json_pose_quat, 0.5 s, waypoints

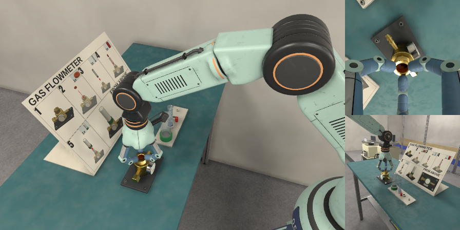R 519 -170 74, 1 0 -100, -14 99 0, 23, tips 0 -21 132, 17 9 132, -16 10 133. Camera 431 303 704, -1 -72 -69, -100 1 0
{"arm": {"position": [0.519, -0.170, 0.074], "rotation": [0.004, -0.069, 0.998, -0.001], "gripper": 0.023, "thumb": [0.000, -0.021, 0.132], "index": [0.017, 0.009, 0.132], "middle": [-0.016, 0.010, 0.133]}}

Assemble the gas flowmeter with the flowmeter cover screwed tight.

{"arm": {"position": [0.519, -0.170, 0.079], "rotation": [0.000, -0.061, 0.998, 0.000], "gripper": 0.033, "thumb": [0.000, -0.024, 0.132], "index": [0.022, 0.013, 0.132], "middle": [-0.020, 0.011, 0.133]}}
